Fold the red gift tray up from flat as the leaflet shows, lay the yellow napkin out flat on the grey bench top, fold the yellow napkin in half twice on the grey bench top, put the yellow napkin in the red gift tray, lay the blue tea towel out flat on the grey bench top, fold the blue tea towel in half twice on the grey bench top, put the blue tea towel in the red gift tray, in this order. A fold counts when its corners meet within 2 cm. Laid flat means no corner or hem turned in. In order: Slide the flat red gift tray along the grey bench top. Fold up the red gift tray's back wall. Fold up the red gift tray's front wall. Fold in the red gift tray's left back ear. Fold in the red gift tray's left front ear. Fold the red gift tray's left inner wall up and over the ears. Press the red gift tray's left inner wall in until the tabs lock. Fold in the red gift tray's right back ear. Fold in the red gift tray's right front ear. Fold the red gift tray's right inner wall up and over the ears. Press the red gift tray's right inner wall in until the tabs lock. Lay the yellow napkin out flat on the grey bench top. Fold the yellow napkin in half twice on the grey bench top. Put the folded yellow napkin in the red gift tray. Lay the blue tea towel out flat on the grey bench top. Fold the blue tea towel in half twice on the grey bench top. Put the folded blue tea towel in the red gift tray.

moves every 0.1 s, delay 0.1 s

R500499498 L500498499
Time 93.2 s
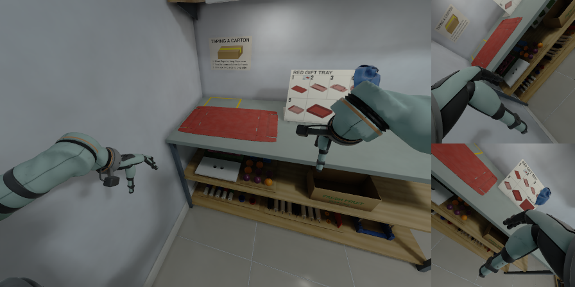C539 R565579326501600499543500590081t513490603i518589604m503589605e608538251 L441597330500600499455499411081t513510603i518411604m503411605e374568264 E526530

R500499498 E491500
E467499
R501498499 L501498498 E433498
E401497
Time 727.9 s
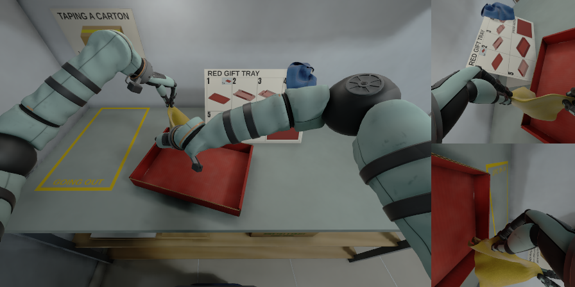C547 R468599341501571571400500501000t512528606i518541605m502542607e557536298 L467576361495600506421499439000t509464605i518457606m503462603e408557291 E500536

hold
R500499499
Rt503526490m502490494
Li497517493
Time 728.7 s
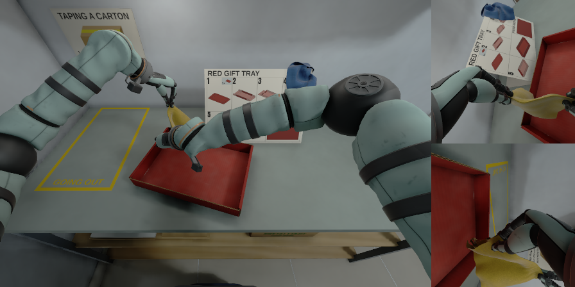C547 R468599340501571571400500501000t512529606i518541605m502542607e557536298 L467576361495600506421499439000t510463605i520457606m503461604e408557291 E500536

R495496494496502501500 L499500499500502500500
R493494493495504501500 L498501499499503499500
R492492493494505501500 L498501499499503499500
R492491492493504501500 L498501499499504500500
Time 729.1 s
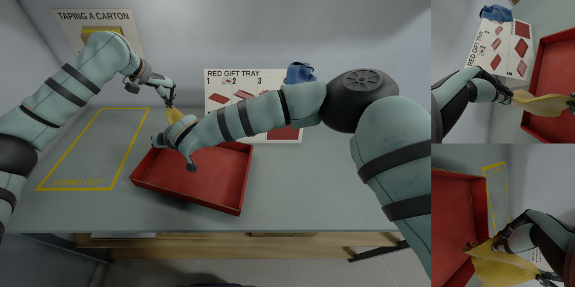C547 R465598338504576565400500506000t512528606i518541605m502542607e553533297 L466577361496600505419499442000t509463605i520457606m503461604e408558290 E500536

R492491492493504501500 L498502499499504500500
R491490493493505501500 L498502500499503499500
R491490493494505501500 L498502500499504499500
R491489494494504501500 L498502499499504500500
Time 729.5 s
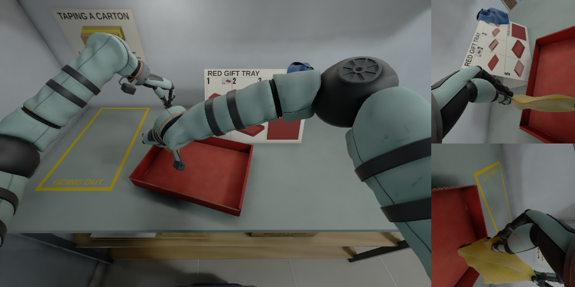C547 R461594335507582556401499513000t512529606i518541605m502542607e548529296 L464579361497600503415499447000t509463605i520457606m503461604e409559291 E500536

R491488495493504501500 L498501499500503500500
R492487495493504501500 L498501500500503499500
R492487496494505501500 L497501500499504499500
R492488497494505501500 L498502499499504500500
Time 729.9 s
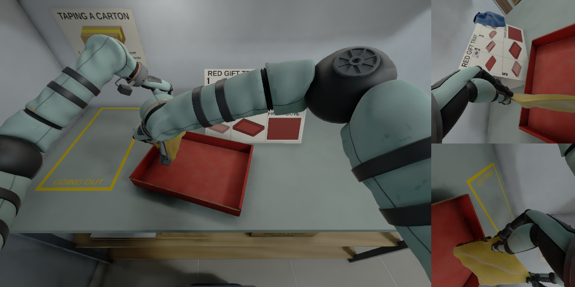C547 R457590333509588547402500520000t512529606i518541605m502542607e543525294 L463580361499600502412500452000t509463605i520457606m503461604e409559291 E500536

R492488498493504502500e490496496 L498502499499504500500t506478491
R493489499493504502500 L498502500499504500500
R494489499494504501500 L498501500500503499500
R496491499496503501500 L499500499500502499500
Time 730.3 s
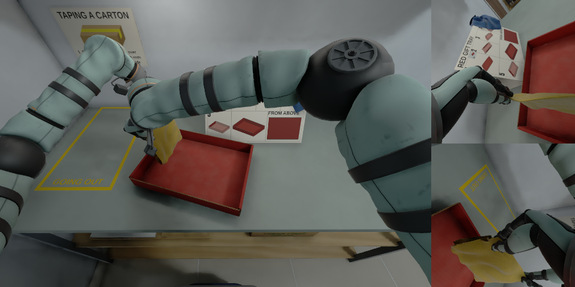C547 R453586333510592538403500526000t512528606i518541605m502542607e540523292 L462581362499600501410499457000t509462605i520457606m503461604e410560291 E500536

R497493499497502501500 L500500498499502500500
hold
L501499499
hold
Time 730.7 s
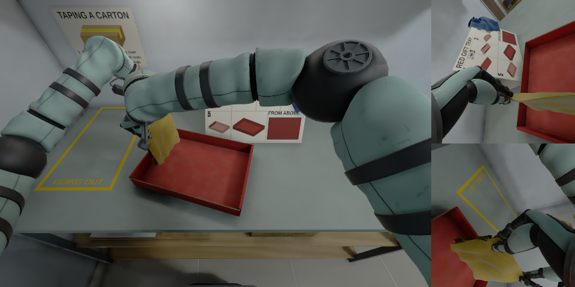C547 R452584333510594534404500528000t512528606i518541605m502542607e539524292 L461582361499600500409499459000t509462605i520458606m503461604e410560291 E500536

hold
hold
hold
R501498498
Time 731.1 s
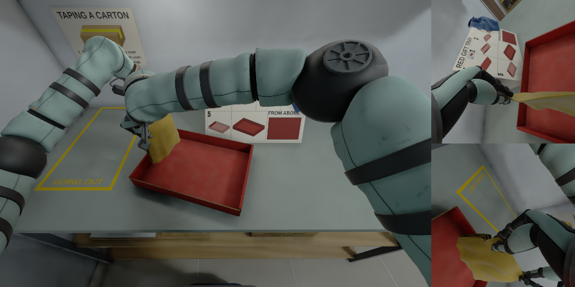C547 R452585333510594534404500528000t512528606i518541605m502542607e539524292 L461582361499600500409499459000t509462605i520458606m503461604e410560291 E500536

hold
hold
hold
hold
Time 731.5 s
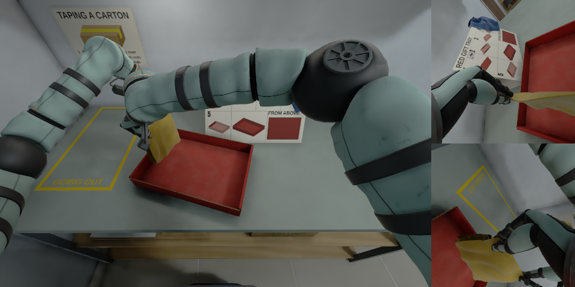C547 R452584333510594534404500528000t512529606i518541605m502542607e539524292 L461582361499600500409499459000t509462605i520458606m503461604e410560291 E500536

hold
hold
hold
hold
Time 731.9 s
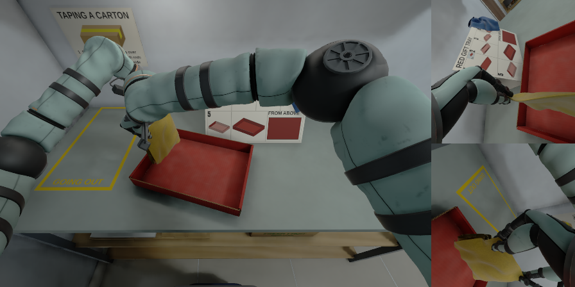C547 R452585333510594534404500528000t512528606i518541605m502542607e539524292 L461582361499600500409499459000t509462605i520458606m503461604e410560291 E500536

hold
hold
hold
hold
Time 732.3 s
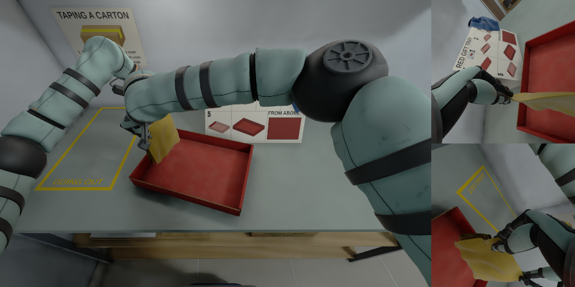C547 R452584333510594534404500528000t512529606i518541605m502542607e539524292 L461582361499600500409499459000t509462605i520458606m503461604e410560291 E500536

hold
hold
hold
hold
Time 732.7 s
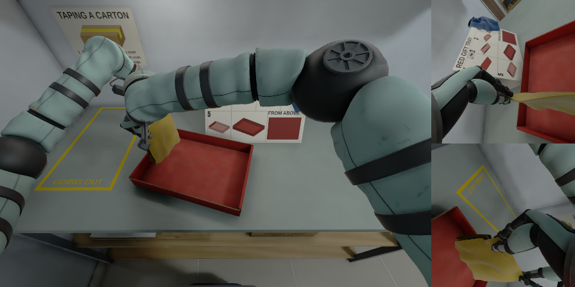C547 R452584333510594534404500528000t512529606i518541605m502542607e539524292 L461582361499600500409499459000t509462605i520458606m503461604e410560291 E500536

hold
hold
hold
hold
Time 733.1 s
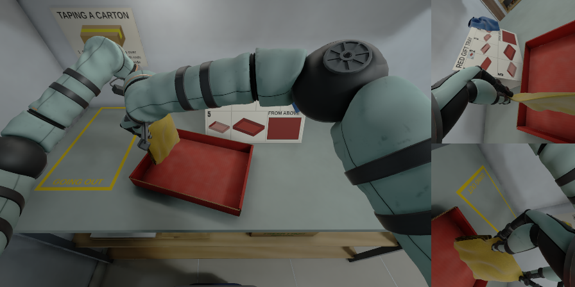C547 R452585333510594534404500528000t512529606i518541605m502542607e539524292 L461582361499600500409499459000t509462605i520458606m503461604e410560291 E500536

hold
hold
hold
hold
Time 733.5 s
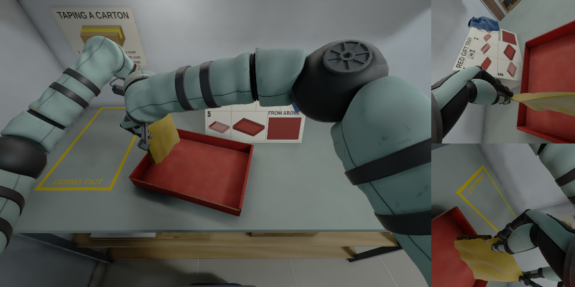C547 R452585333510594534404500528000t512529606i518541605m502542607e539524292 L461582361499600500409499459000t509462605i520458606m503461604e410560291 E500536

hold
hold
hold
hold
